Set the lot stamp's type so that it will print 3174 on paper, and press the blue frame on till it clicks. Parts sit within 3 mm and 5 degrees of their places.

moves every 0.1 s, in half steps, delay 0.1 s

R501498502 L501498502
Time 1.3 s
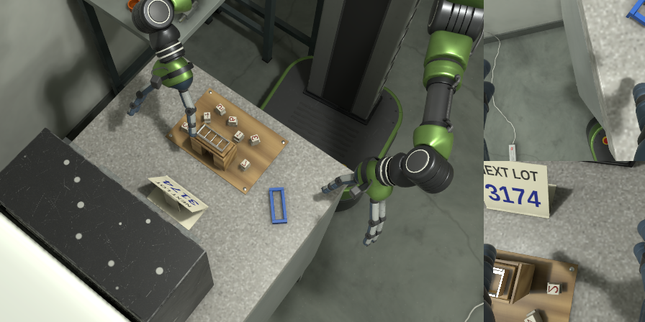C567 R454801404474577442409499541126t500425646i512574647m488574647e515755504 L557814351465587466443509582126t500575645i512426647m488426647e611754438

R512496504500502500500
R531492505501504502500
R557486508501508502500
R578482513502512503500
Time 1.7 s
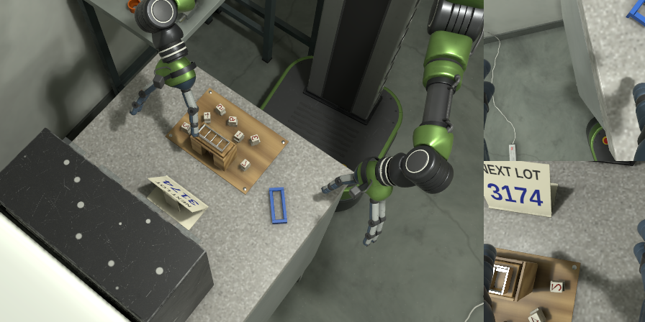C567 R458800405472577443409499542126t500425646i512574647m488574647e518755506 L556814351465587466443509582126t500575645i512426647m488426647e611754438

R595478514502516503500
R606476515502516503500
R609474516502516503500
R606474515502516503500
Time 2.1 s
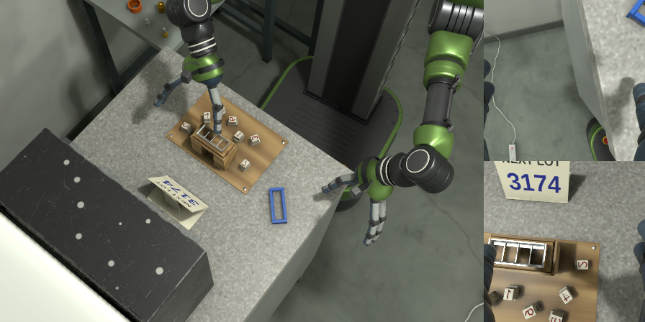C567 R473797407466578447414496550126t500425646i512574647m488574647e526755516 L557814351465587466443509582126t500575645i512426647m488426647e611754438

R594476515501514504500
R580480512500512503500
R559486510500508503500
R533492506500506500500
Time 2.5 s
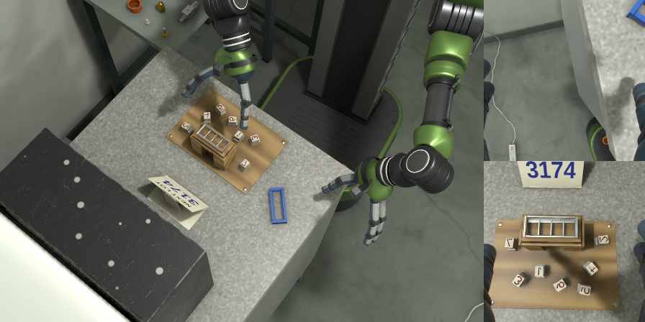C567 R487794408460577451418494556126t500425646i512574647m488574647e528753526 L557814351465587466443509582126t500575645i512426647m488426647e611754438

R515496504
hold
hold
hold
hold
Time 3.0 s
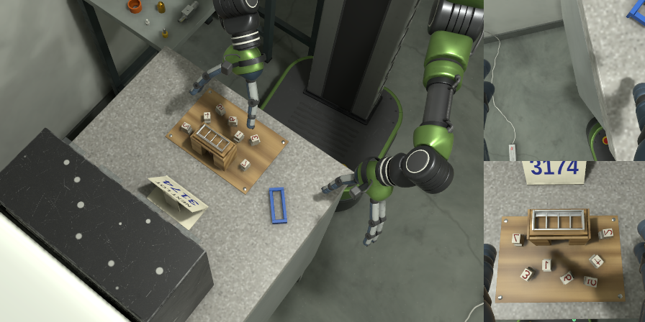C567 R489793409460578451418494557126t500425646i512574647m488574647e527753527 L557814351465587466443509582126t500575645i512426647m488426647e611754438

hold
R502498503
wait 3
R500498503
R500488503e500488500 L501488502e500488500
R500474503e500474500 L501472502e500474500
R501460502e500460500 L501460502e500460500
